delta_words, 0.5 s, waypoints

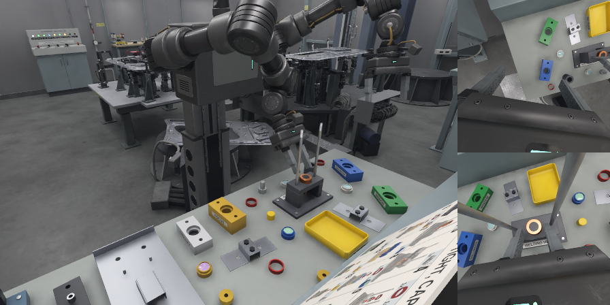R 212 414 718, 36 79 -50, -81 1 -58, 41. L 499 247 865, 4 97 -25, -99 0 -14, 110. Base. Camera 528, -1 45 89, 100 2 0

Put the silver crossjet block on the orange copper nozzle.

R left 17 up 20 away 25 tipaway 0 L right 0
